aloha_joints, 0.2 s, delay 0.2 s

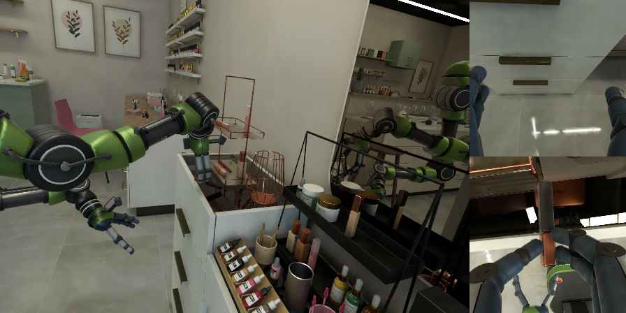R joints -27 56 52 31 -81 118, 714 156 910, 16 0 -99, -2 -100 0, 9, tips 0 -13 144, 12 12 145, -12 13 147. L joints 19 -17 105 58 -73 37, 502 227 674, 76 -5 -65, -8 -100 -2, 126, tips 0 75 145, 12 -74 147, -12 -74 147. Torso joints 495. Camera 503 -580 1231, 38 88 -30, 93 -36 11
[0.326, -0.289, 1.837, 1.016, -1.270, 0.642, 1.00, 0.000, 0.075, 0.145, 0.012, -0.074, 0.147, -0.012, -0.074, 0.147, -0.475, 0.979, 0.916, 0.539, -1.418, 2.054, 0.07, 0.000, -0.013, 0.144, 0.012, 0.012, 0.145, -0.012, 0.013, 0.147, 0.495]

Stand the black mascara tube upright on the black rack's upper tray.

[0.327, -0.289, 1.837, 1.016, -1.270, 0.641, 1.00, 0.000, 0.075, 0.145, 0.012, -0.074, 0.147, -0.012, -0.074, 0.147, -0.478, 0.969, 0.961, 0.513, -1.475, 2.014, 0.00, 0.000, -0.003, 0.140, 0.012, 0.005, 0.143, -0.012, 0.001, 0.142, 0.495]
